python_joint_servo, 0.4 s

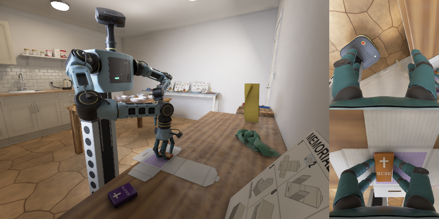R joints 43 29 -63 86 -130 87 -35, 470 -140 17, 0 0 -100, -12 -99 1, 37, tips 19 -26 130, 19 27 131, -19 27 131, -19 -26 131. L joints 61 61 -100 135 -136 68 49, 318 153 60, 17 -12 -98, 81 -54 21, 112, tips 19 66 131, 19 -66 131, -19 -66 131, -19 66 131. Torso joints 759. Base. Camera 743 -733 377, -41 89 -21, 91 42 0
right.servo_j([0.748, 0.514, -1.098, 1.505, -2.263, 1.522, -0.616])
right.gripper.move(0.037)
right.move_thumb(0.019, -0.026, 0.130)
right.move_index(0.019, 0.027, 0.131)
right.move_middle(-0.019, 0.027, 0.131)
right.move_ring(-0.019, -0.026, 0.131)
left.servo_j([1.058, 1.059, -1.750, 2.356, -2.371, 1.188, 0.862])
left.gripper.move(0.112)
left.move_thumb(0.019, 0.066, 0.131)
left.move_index(0.019, -0.066, 0.131)
left.move_middle(-0.019, -0.066, 0.131)
left.move_ring(-0.019, 0.066, 0.131)
torso.move(0.759)
base.move(0.000, 0.000, 0.000)

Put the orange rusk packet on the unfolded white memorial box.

right.servo_j([0.748, 0.515, -1.098, 1.504, -2.263, 1.521, -0.616])
right.gripper.move(0.064)
right.move_thumb(0.019, -0.042, 0.130)
right.move_index(0.019, 0.039, 0.131)
right.move_middle(-0.019, 0.041, 0.131)
right.move_ring(-0.019, -0.042, 0.131)
